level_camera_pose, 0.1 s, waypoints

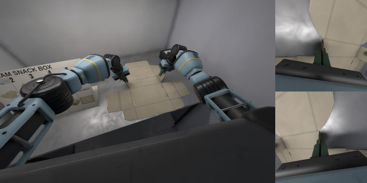R 185 497 546, -33 94 3, 92 31 24, 2. L -85 496 476, 27 94 19, 92 -31 24, 2. Base. Head -11 53. Camera 544, 0 80 60, 100 0 0
R546624387467594503592531524002 L479624369527594519592469524002 B500500500 E500500

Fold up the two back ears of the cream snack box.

R548624380468595503592531524000 L480623360527594518592469524001 E499499
